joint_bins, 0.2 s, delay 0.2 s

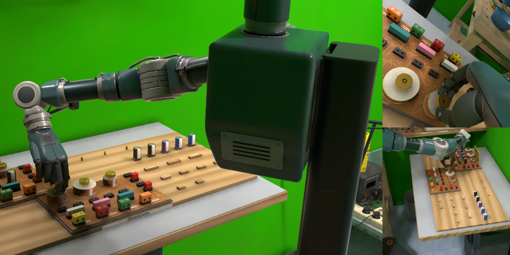R joints 65 23 -71 47 99 -101 -122, 562 -135 60, 0 0 -100, -81 58 0, 18, tips 14 30 124, 24 62 126, 6 63 125, -10 40 64, -21 39 58. Torso joints 785. Base. Camera -150 931 705, 31 -88 -36, -94 -35 4

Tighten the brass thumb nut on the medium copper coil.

112 153 135 169 124 180 205 6 128 128 128 128 128 128 128 128 128 128 128 127 129 128 127 129 128 128 128
